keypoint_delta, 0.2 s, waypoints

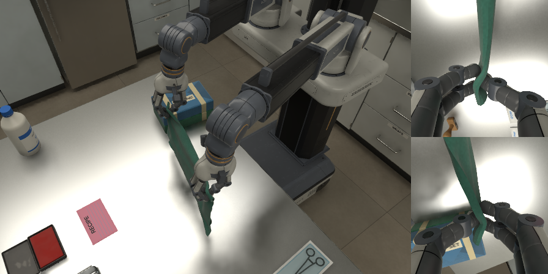R -112 740 710, -15 99 -4, -94 -16 -29, 0, tips 0 -6 143, 12 7 146, -12 6 145. L 3 738 434, -15 99 -3, 94 16 29, 0, tips 0 6 143, 12 -7 145, -12 -7 145. Camera 1810, 0 77 64, 100 0 0

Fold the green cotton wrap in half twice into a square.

R514496514492500500492498503t500508496i500492497m500494498 L487496504497501499487498500t500493497i500504498m500506498
